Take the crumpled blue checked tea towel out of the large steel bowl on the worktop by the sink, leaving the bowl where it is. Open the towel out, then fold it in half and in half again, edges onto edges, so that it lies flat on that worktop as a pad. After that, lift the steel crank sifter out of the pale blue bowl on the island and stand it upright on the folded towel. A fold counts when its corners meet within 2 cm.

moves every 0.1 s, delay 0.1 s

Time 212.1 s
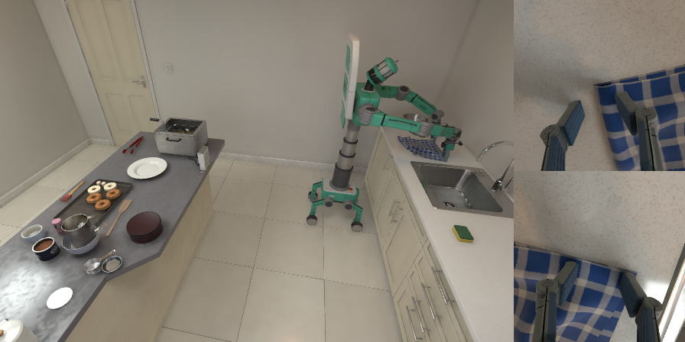C536 R873777686509600498475501403051e789702661 L887774755521598496480500402039e821696818

R499499501500500500490
R499499502500500500490 L498500499500500500488
R499499503
R500499504 L498499499500500500494
R501500505500500500490 L498499498
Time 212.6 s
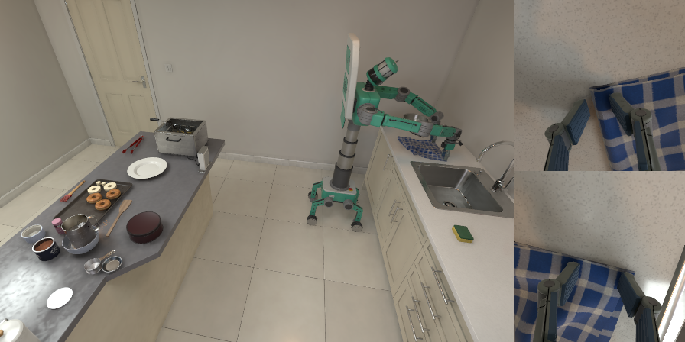C536 R873777686508600498475500403041e789702662 L887776754521598496480500402023e821697816

R502500506500500500490 L498499497500500500494
R501500506500500500490 L498498497
R501500506 L498498497500500500495
R501500505500500499490 L498498498
R501500505500500499490 L499499498500500500496
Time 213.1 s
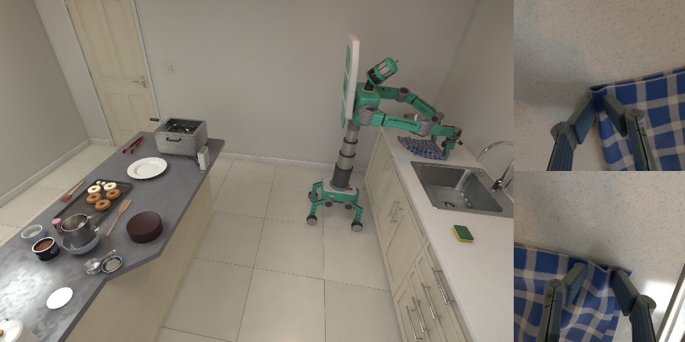C536 R874777688508600498475500403030e790703666 L887776752520598496480500402010e820697814

R501500506501500500490 L499499498
R501500505500500500490 L499499498
R501499505500500500490 L498498498
R501499505500500500494 L498498498
R500500504500500500495
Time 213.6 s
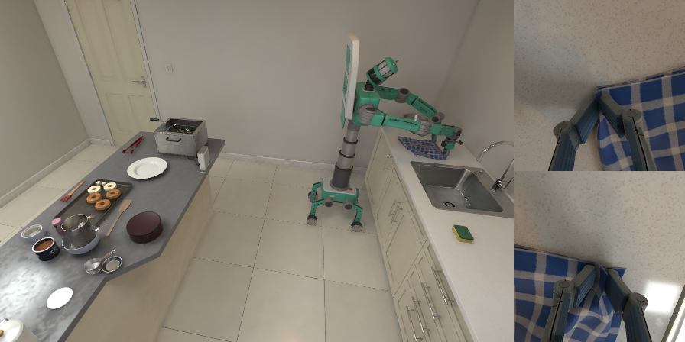C536 R876777691508600498475500403008e791703669 L887776750520598496480500402004e820698812

R499500502 L499499500
hold
hold
L498498501
R499500501500500499490
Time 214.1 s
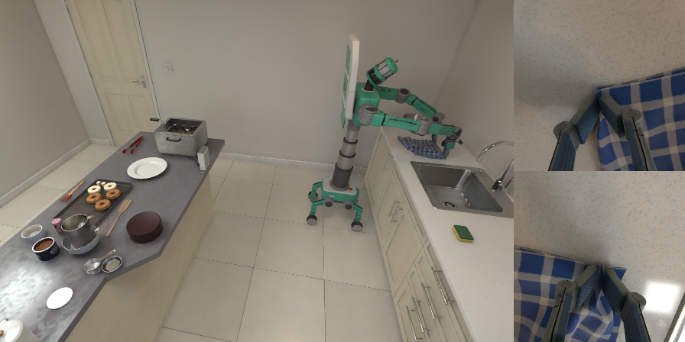C536 R876777691508600498475500403006e791703670 L887776750520598496480500402004e820698812

L499498501
hold
R498500501500500500500
hold
hold
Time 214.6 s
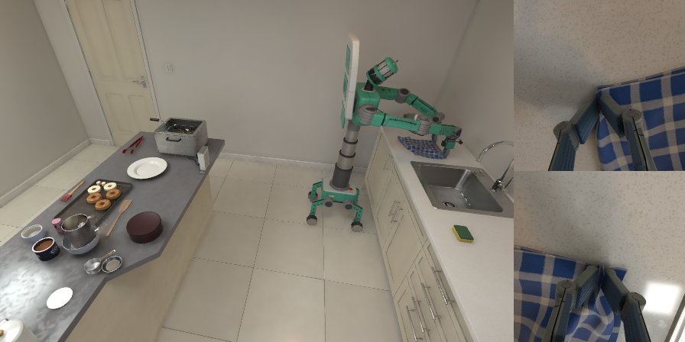C536 R876777691509600498475500403005e791703669 L887776749520598496480500402004e820698812

hold
R498493501500499499500 L498492501500500499500
R497485501500499498500 L498484502
R497472501499499497500e498488491 L498472503500500499500e501489505
R496461503499498496500e497484488 L497462502500500499500e500484507
R496454503499498495500 L497456503500499498500e500480508
